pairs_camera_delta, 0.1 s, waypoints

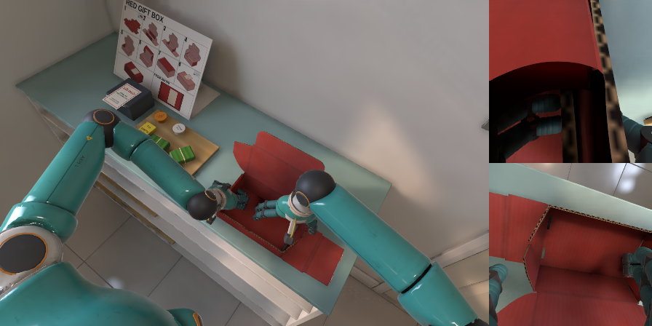R 103 150 737, -11 44 89, -95 -30 3, 126, tips 0 -75 145, 12 73 146, -12 74 147. L -30 91 912, 30 -4 95, -84 -49 24, 10, tips 0 13 128, 12 -15 130, -12 -13 130. Base. Camera 1645, 7 -56 -82

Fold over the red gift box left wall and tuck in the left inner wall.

R: position x=+22 y=+21 z=-5 rotation rx=+5.1 ry=-8.3 rz=-9.7 index index_x=+0 index_y=+0 index_z=+0 middle middle_x=+0 middle_y=-1 middle_z=+0 | L: position x=+0 y=+0 z=+0 rotation rx=+0.4 ry=+0.4 rz=-0.1 grip=-1 thumb thumb_x=+0 thumb_y=+0 thumb_z=+1 index index_x=+0 index_y=+0 index_z=+1 middle middle_x=+0 middle_y=+3 middle_z=-1 | base forward=+0 left=+0 turn_left=+0.0
